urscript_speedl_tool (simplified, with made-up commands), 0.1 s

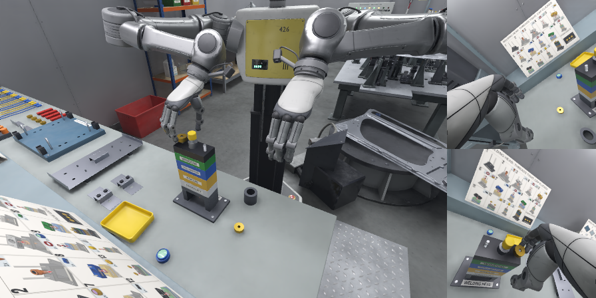R -115 315 543, 0 100 -1, -79 -1 -61, 61, tips 13 14 134, 25 95 135, 7 88 135, -11 88 132. L 123 276 402, 0 100 0, 53 0 85, 67, tips 12 -9 134, 25 -93 136, 7 -93 136, -12 -93 132. Base. Camera 570, -2 57 82, 100 4 0

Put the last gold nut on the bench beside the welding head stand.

right: speedl(in_tool([0.138, 0.022, -0.001, 0.00, 0.00, 0.00]), a=5)
right: rq_move(115)
right: set_thumb([0.000, 0.000, 0.000])
right: set_index([0.000, 0.000, 0.000])
right: set_middle([0.000, 0.000, 0.000])
right: set_ring([0.000, 0.000, 0.000])
left: speedl(in_tool([0.000, 0.000, 0.000, 0.00, 0.00, 0.00]), a=5)
left: rq_move(90)
left: set_thumb([0.000, 0.000, 0.000])
left: set_index([0.000, 0.000, 0.000])
left: set_middle([0.000, 0.000, 0.000])
left: set_ring([0.000, 0.000, 0.000])
set_base([0.000, 0.000, 0.00])
